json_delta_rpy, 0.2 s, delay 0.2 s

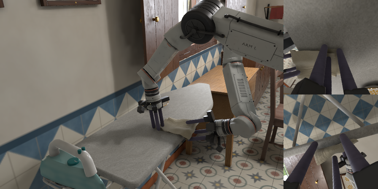R 543 58 879, 94 0 -35, -17 87 -46, 69. L 682 116 898, -14 -1 -99, 99 7 -14, 31. Camera 157 949 1411, 55 -76 -34, -82 -57 -7

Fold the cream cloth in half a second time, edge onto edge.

{"right": {"position": {"x": -0.4, "y": -0.1, "z": 0.2}}, "left": {"position": {"x": 0.1, "y": 0.0, "z": -0.9}, "grip": 0.21}}
